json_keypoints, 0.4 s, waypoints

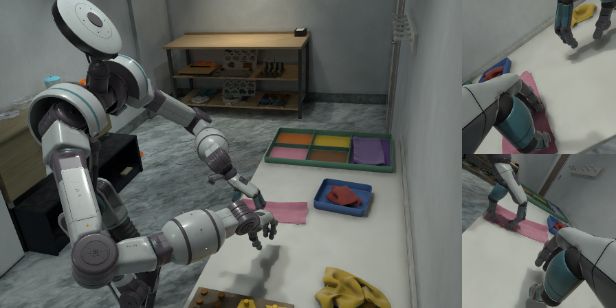R 644 -117 61, 8 16 -98, 40 90 17, 40, tips 21 28 153, 30 88 155, 6 88 154. L 551 99 22, 0 0 -100, -100 9 0, 45, tips 22 -25 153, 30 -90 155, 6 -90 154. Base. Camera 842 -1306 1024, -21 87 -45, 98 20 -7
{"right": {"points": [634.7, -136.0, 178.8, 631.7, -144.0, 55.4, 655.6, -90.4, 65.7], "thumb": [20.9, 28.0, 153.3], "index": [29.7, 88.0, 154.5], "middle": [6.0, 88.0, 154.5]}, "left": {"points": [550.3, 98.9, 142.4, 518.2, 102.0, 22.3, 583.0, 96.2, 22.5], "thumb": [21.7, -24.9, 153.4], "index": [30.0, -90.4, 154.6], "middle": [5.7, -90.5, 154.4]}, "base": [0.0, 0.0, 0.000]}

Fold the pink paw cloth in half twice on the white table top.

{"right": {"points": [636.4, -135.7, 178.9, 632.0, -144.2, 55.6, 655.8, -90.3, 65.5], "thumb": [21.0, 27.8, 153.3], "index": [29.7, 88.1, 154.5], "middle": [6.0, 88.1, 154.4]}, "left": {"points": [548.0, 98.9, 142.5, 526.7, 101.0, 22.5, 570.0, 97.1, 22.6], "thumb": [23.0, -44.3, 149.9], "index": [30.0, -78.9, 152.6], "middle": [5.7, -84.2, 152.8]}, "base": [0.0, -0.1, 0.000]}
